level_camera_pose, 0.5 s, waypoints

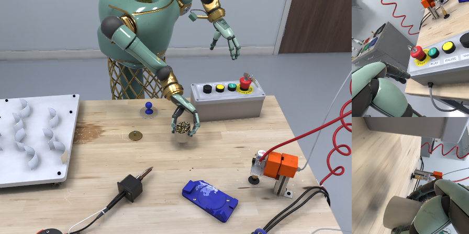R 29 659 689, -20 64 -74, 95 -7 -31, 41, tips 13 10 104, 18 65 105, 3 63 105. L 175 545 985, 0 100 0, -75 0 67, 81, tips 13 10 103, 18 -89 104, 3 -89 105. Camera 1575, 1 66 75, 100 -1 0
R507665422480564426595493469041t500500500i500500500m500500500 L544636496500600500425500567081t500500500i500500500m500500500

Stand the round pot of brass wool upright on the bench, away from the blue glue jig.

R507666423480564426595494469026t503534490i499477494m500487496
